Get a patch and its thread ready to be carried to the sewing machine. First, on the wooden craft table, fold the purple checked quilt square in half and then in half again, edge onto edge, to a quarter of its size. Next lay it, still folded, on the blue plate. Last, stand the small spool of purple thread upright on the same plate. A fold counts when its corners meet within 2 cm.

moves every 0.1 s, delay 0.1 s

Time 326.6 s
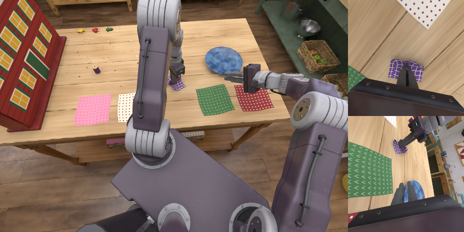C564 R563652377442556559477419554012e581579287 L501671382500600500445500583004e493557339

L500498499
L500498499500500500509
hold
hold
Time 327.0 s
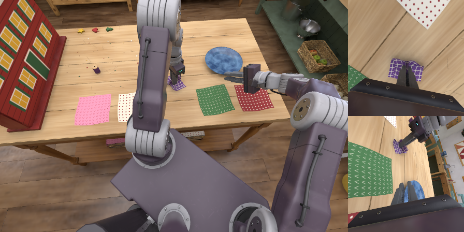C564 R563652377442556559477419554012e581579287 L501671382500600500445500583004e493557338

hold
hold
L500499499500500500512
hold
hold
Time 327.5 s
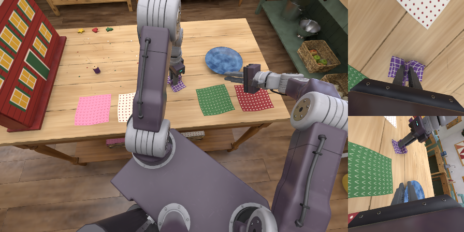C564 R563652377442556559477419554012e581579287 L501671382500600500445500583016e493557339

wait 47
L500500499501500500514
hold
L501501498500500500500
L501503498
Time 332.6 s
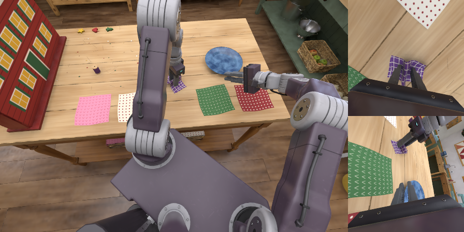C564 R563652377442556559477419554012e581579287 L501671382500600500445500583030e493557339

L500504499
L500503499
L500502499
hold
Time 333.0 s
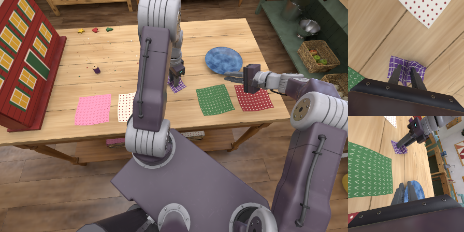C564 R563652377442556559477419554012e581579287 L501673383500600500445500583030e493558340

L500502499499500500500
hold
hold
hold
L500502499500500500508
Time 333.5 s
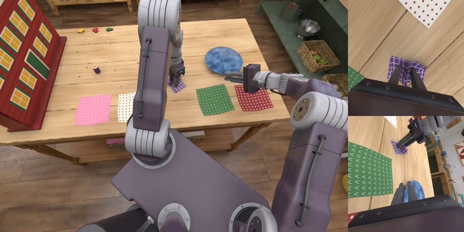C564 R563652377442556559477419554012e581579288 L501673383500600499445501583030e493558340

L500501499500500500520
hold
L499501499500500500512
hold
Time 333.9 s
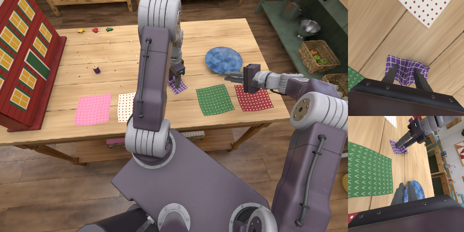C564 R563652377442556559477419554012e581579287 L501673383500600500445500584062e493558340

L500501498500500500510
hold
hold
hold
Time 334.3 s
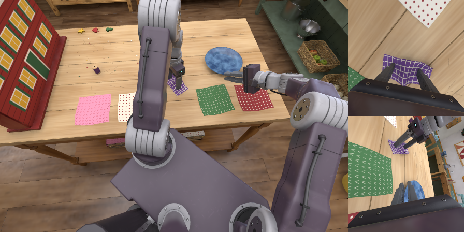C564 R563652377442556559477419554012e581579287 L501673383500600500445500584072e493558340

L500499499500500500500
hold
hold
hold
L500499499
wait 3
L500499499500500500506
L500500498
L499501498500500500512
